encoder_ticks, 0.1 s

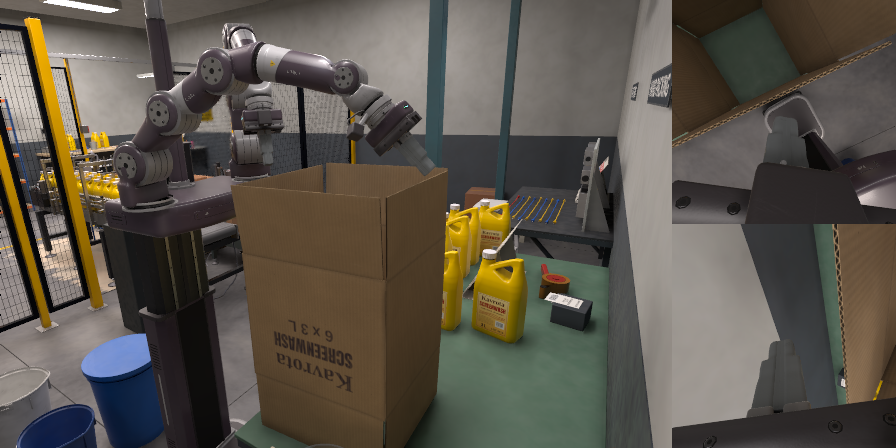R joints -11 45 4 54 -2 34 -73, 726 -61 689, 67 12 -74, -75 13 -65, 0. L joints -40 -12 12 121 -1 40 1, 309 -20 681, 25 -20 -95, -64 -77 -1, 0. Torso joints 987. Base. Camera 949 -796 806, -48 83 -29, 87 49 -3
1921,2555,2096,2664,2030,2440,1219,0,1587,1913,2189,3421,2038,2506,2059,0,987,0,0,2048

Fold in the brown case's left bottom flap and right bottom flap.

1902,2663,2070,2566,2044,2464,1145,0,1557,1933,2223,3441,2054,2440,2041,0,987,0,0,2048
